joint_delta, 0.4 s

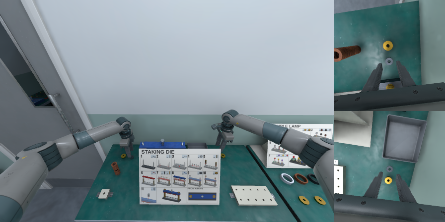R joints 71 46 -82 81 -102 82 -55, 668 -365 908, -1 0 -100, 100 -1 -1, 42. L joints 65 35 -79 80 71 -83 -46, 670 252 859, 0 1 -100, 100 0 0, 45. Torso joints 808. Base. Camera 146 -1 1553, 84 -1 -55, -1 -100 0

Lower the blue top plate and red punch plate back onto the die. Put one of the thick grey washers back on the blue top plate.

R443474488442470430478505 L482492497479488521491500 B500500500
